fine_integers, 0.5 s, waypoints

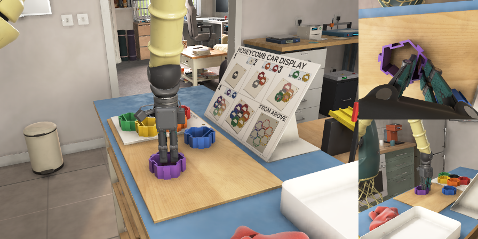R 598 -167 41, -1 0 -100, 78 63 -1, 20. Base. Camera 17 -687 451, 72 59 -37, 62 -78 -4
59800,-16684,4149,-13480,-28316,98,2014,0,0,0

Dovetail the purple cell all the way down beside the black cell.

60121,-16366,7415,-13173,-28461,92,0,-1,0,-1
